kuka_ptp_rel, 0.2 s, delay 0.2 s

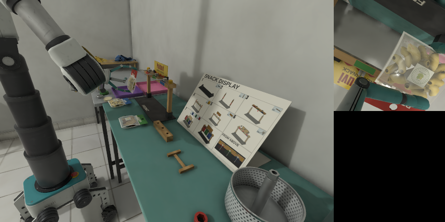R joints 26 33 -92 107 -45 -96 18, 505 -119 171, 92 -27 -29, 29 96 1, 130, tips 0 53 155, 70 39 199, -70 39 199. Torso joints 495. Base. Camera 29 -911 441, 62 65 -45, 74 -67 4

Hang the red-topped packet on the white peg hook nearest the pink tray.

PTP_REL {A1 0.57, A2 -2.46, A3 -0.37, A4 -5.95, A5 -3.15, A6 -0.06, A7 2.39}
GRIP(115.1)
